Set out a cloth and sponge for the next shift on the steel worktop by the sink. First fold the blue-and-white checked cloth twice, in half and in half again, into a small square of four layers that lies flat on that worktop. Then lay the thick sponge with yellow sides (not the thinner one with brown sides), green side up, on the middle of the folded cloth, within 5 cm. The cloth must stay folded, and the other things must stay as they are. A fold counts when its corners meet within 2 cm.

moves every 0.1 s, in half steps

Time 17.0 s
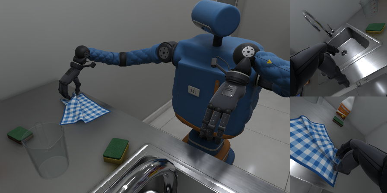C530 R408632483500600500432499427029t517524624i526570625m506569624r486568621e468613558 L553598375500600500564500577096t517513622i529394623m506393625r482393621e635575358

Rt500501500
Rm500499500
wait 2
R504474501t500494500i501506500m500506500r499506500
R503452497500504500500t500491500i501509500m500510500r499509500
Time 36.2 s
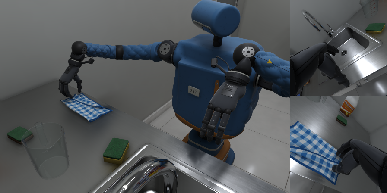C530 R412628480509599510432513428037t517520624i526574625m506574625r485574621e464601556 L553598375500600500564500577096t517513622i529394623m506393625r482393621e635575358

hold
R504496501
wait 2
R503510503494500507500i500499500
R507524506487502513500e523438552
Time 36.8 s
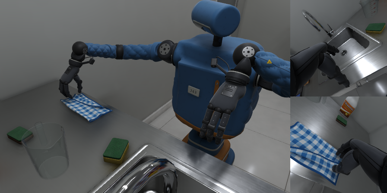C530 R412629480507599508431511428037t517520624i526574625m506574625r485574621e465599558 L553598375500600500564500577096t517513622i529394623m506393625r482393621e635575358

R508528508487502513500
R507526504490500510500
R506524501493500505500t500501500
R503516503
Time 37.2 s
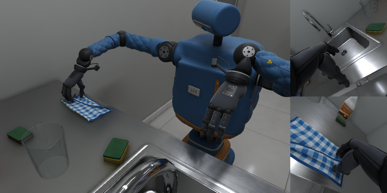C530 R413635481500600500430500428037t517520624i526573625m506574625r485574621e469582565 L553598375500600500564500577096t517513622i529394623m506393625r482393621e635575358

R503506503
Ri500501500
hold
hold
R502504500t500506500i499494500m500494500r501493499
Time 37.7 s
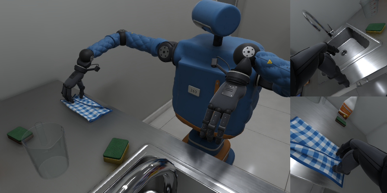C530 R413636480499600499430499428036t517520624i526573625m506573625r485574621e469581566 L553598375500600500564500577096t517513622i529394623m506393625r482393621e635575358

R498504498t500511500m500489500r501489499
R498504498t500507500i499494500m500495500r501494500
R498506500t500505500i499494500m500494500r500495500
R498506500t500500499i500499500m500499500r500496500
